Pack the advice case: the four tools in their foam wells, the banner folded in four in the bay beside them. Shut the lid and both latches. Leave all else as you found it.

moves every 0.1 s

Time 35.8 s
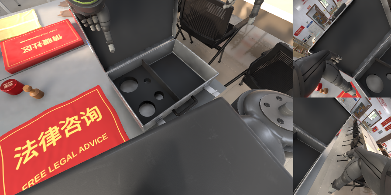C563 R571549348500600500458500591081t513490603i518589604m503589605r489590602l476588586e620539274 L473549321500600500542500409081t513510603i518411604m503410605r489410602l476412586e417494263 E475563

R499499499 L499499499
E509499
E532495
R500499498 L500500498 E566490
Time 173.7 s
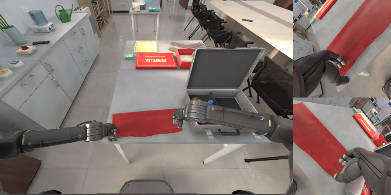C550 R540636321504598480481521596033t513516605i520562605m506562606r491534555l482533550e612577277 L453655312498598479490479403033t513483604i520438605m505438605r492467555l482467550e385581271 E500550

L489498484
L492498484
L495498484
L498497485
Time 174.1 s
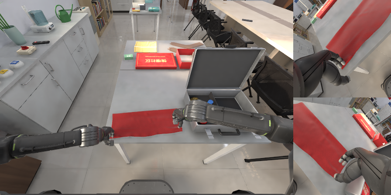C550 R540636321504598480481521596033t513516605i520562605m506562606r491534555l482533550e612577277 L450654306498598479490479403033t513483604i520438605m505438605r492467555l482467550e383579267 E500550

L499494487
L501485491
L502475497
L507463505e498486508
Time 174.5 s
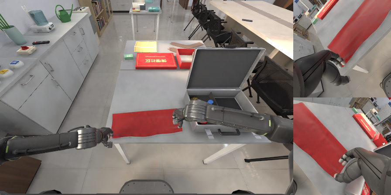C550 R540636321504598480481521596033t513516605i520562605m506562606r491534555l482533550e612577277 L450649304498598480490479403033t513483604i520438605m505438605r492467555l482467550e381578266 E500550

L510458512
L510466511
hold
hold
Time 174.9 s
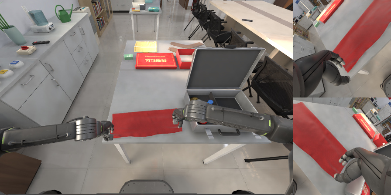C550 R540636321504598480481521596033t513516605i520562605m506562606r491534555l482533550e612577276 L453640307498598479490479403033t513483604i520438605m505438605r492467555l482467550e381574269 E500550

hold
hold
hold
R498498505501497500500t500498500i500502500m500503500 L505496504501498500500t500504500i500497500m500497500
R494496511502493501500t500494500i500506500m500507500 L510492509503496500500t500507500i500494500m500494500
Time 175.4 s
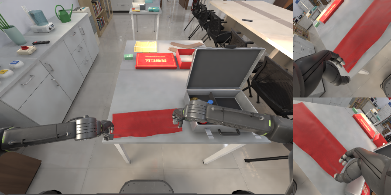C550 R540636322504598480480521596034t513516605i520563605m506562606r491534555l482533550e612577277 L453639308498598479490479403034t513484604i520437605m505437605r492467555l482467550e382574270 E500550

R490493519503487501500 L517487515504493500500
R486492524504483502500 L523485519506491500500e519505528
R485491528505481502500 L527484522506490500500e524495539
R484492528505480502500 L529485523507490500500e528478549
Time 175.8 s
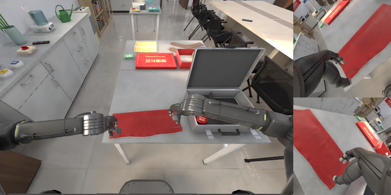C550 R536634329506599484465517592045t512511605i520568605m506569606r491534555l482533550e609576280 L460635313500599484498484401045t513490604i520432605m505432605r492467555l482467550e387576277 E500550

R484493528506480502500 L529487523507489500500e536464556
R484495527506480503500 L529490522507489501500e541458556
R483497527505480503500 L529493522506489501500e547459552
R483498526504480503500 L529497522505489501500e548465545
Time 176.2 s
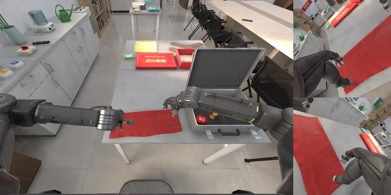C550 R531632338506599490445511583045t512511605i520568605m506569606r491534555l482533550e606575285 L469632321501600491510491401046t513490604i520432605m505432605r492467555l482467550e399565294 E500550

R482498526503479503500 L530498524504489501500e551471539
R482497526503479503500 L531499524503489501500e552477533
R482497525503479504500 L533498524503489501500e554478529
R482497524503480504500 L535498523503489501500e555479525
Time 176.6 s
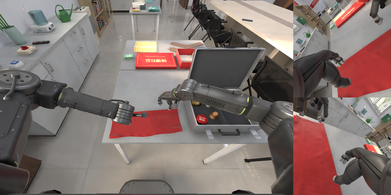C550 R526632346505600494427508568045t512511605i520568605m506569606r491534555l482533550e600574290 L479632328501600495522495403046t513490604i520432605m505432605r492467555l482467550e415556305 E500550

R482498523503480504500 L535498522503489501500e557478522
R481498523503480503500 L534497522503489501500e559476517
R481499523503479503500 L534497522503489501500e559477513
R481499521503480503500 L533498521503489500500e554485508
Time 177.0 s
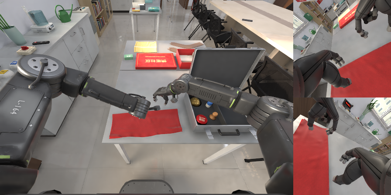C550 R520632354502600497414503551045t512511605i520568605m506569606r491534555l482533550e593575295 L490633336500600498534498406046t513490604i520432605m505432605r492467555l482467550e433550311 E500550

R484499517503483502500e476505514 L528498518502491500500e544491505
R488499512502487502500 L521498513502493500500e531495502
R492498506 L512498507e519497501
hold
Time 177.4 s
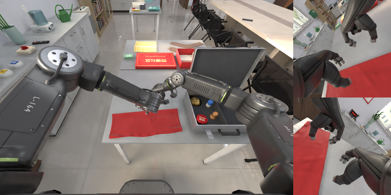C550 R516631359500600499407500536045t512511605i520568605m506569606r491534555l482533550e587575299 L498631341500600500542500409046t513490604i520432605m505432605r492467555l482467550e444546312 E500550

hold
hold
hold
hold
B499495506
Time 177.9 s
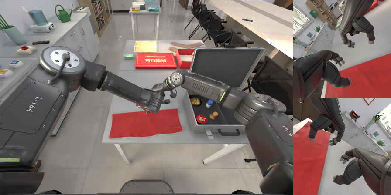C550 R515632359500600500406500535045t512511605i520568605m506569606r491534555l482533550e586576299 L498632341500600500543500409046t513490604i520432605m505432605r492467555l482467550e445546312 E500550

R500499499 B498487516
L501499499 B496477528
B495468539
B494460549
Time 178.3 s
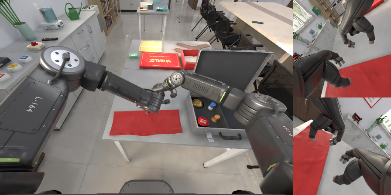C550 R516632359500600500406500535045t512511605i520568605m506569606r491534555l482533550e588575299 L499632341500600500542500409046t513490604i520432605m505432605r492467555l482467550e446546312 E500550

B494453558
B493447566
B493442572
B492438576
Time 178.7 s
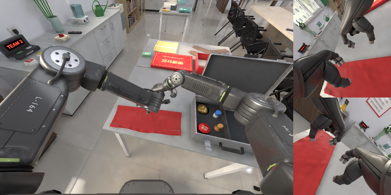C550 R516632360500600500406500535045t512511605i520568605m506569606r491534555l482533550e587576299 L499632341500600500542500409046t513490604i520432605m505432605r492467555l482467550e446546312 E500550

B492436578
B492436579
B493437577
B493439574
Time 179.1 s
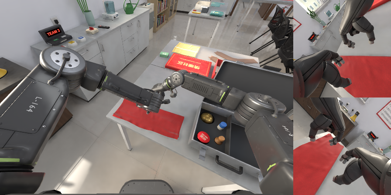C550 R515632360500600500406500535045t512511605i520568605m506569606r491534555l482533550e586576300 L498632342500600500542500409046t513490604i520432605m505432605r492467555l482467550e445546313 E500550

B493443570
B493449564
B494456555
B495463546
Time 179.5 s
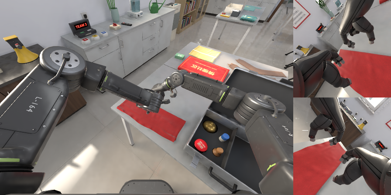C550 R515632360500600500406500535045t512511605i520568605m506569606r491534555l482533550e586576299 L498632341500600500542500409046t513490604i520432605m505432605r492467555l482467550e445546313 E500550

B496471535
B497481524
B498490512
hold
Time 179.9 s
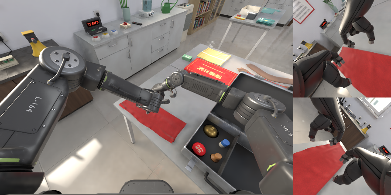C550 R515632360500600500406500535045t512511605i520568605m506569606r491534555l482533550e585576299 L498632341500600500542500409046t513490604i520432605m505432605r492467555l482467550e444546312 E500550

hold
hold
hold
R500500499 L500500499
